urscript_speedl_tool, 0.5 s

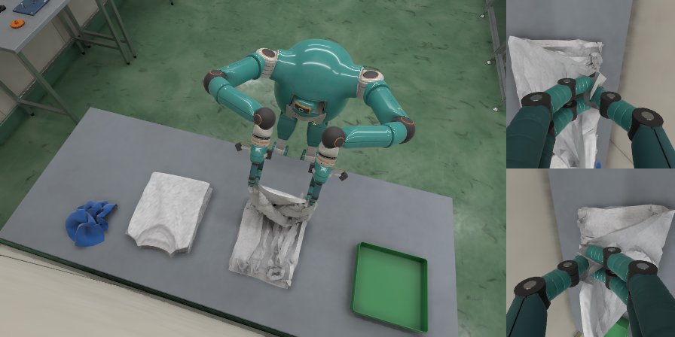R 7 910 435, -15 82 -55, 23 57 79, 0, tips 0 -10 146, 12 3 147, -12 5 147. L 211 911 365, -17 82 -54, -23 -57 -79, 0, tips 0 7 146, 12 -6 148, -12 -4 147. Base. Camera 1218, 1 88 47, 100 -1 0

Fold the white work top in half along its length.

speedl(in_tool([0.000, 0.000, 0.000, 0.00, 0.00, 0.00]), a=5) # right
rq_move(255) # right
set_thumb([0.000, 0.000, 0.000]) # right
set_index([0.000, 0.000, 0.000]) # right
set_middle([0.000, 0.000, 0.000]) # right
speedl(in_tool([0.000, 0.000, 0.000, 0.00, 0.00, 0.00]), a=5) # left
rq_move(255) # left
set_thumb([0.000, 0.000, 0.000]) # left
set_index([0.000, 0.000, 0.000]) # left
set_middle([0.000, 0.000, 0.000]) # left
set_base([0.086, -0.002, 0.003])
